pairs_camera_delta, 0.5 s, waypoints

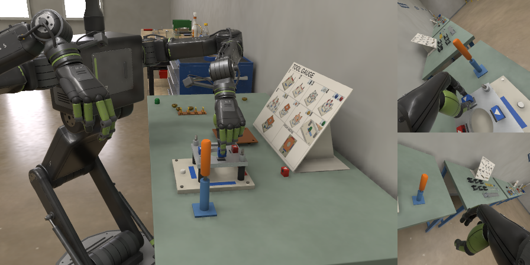R -214 -5 727, -2 93 37, 75 26 -61, 41, tips 15 19 124, 24 75 125, 6 75 126, -10 40 66, -21 39 60. L 65 44 970, -2 93 38, -15 -38 91, 4, tips 15 -32 124, 16 -57 126, 7 -45 63, -10 -43 56, -22 -42 51. Base. Camera 517, 2 -93 -37

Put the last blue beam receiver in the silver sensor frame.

R: position x=+0 y=+0 z=+0 grip=+1 thumb thumb_x=+0 thumb_y=+0 thumb_z=+0 index index_x=+0 index_y=+0 index_z=+0 middle middle_x=-1 middle_y=+1 middle_z=+0 ring ring_x=+0 ring_y=+0 ring_z=+0 little little_x=+0 little_y=+0 little_z=+0 | L: position x=+0 y=+7 z=+3 rotation rx=+0.0 ry=-0.1 rz=-0.1 grip=-4 thumb thumb_x=+2 thumb_y=-12 thumb_z=-3 index index_x=+2 index_y=+12 index_z=-4 middle middle_x=+0 middle_y=+1 middle_z=+0 ring ring_x=+0 ring_y=+1 ring_z=+0 little little_x=+0 little_y=+0 little_z=+0 | base forward=+0 left=+0 turn_left=+0.0
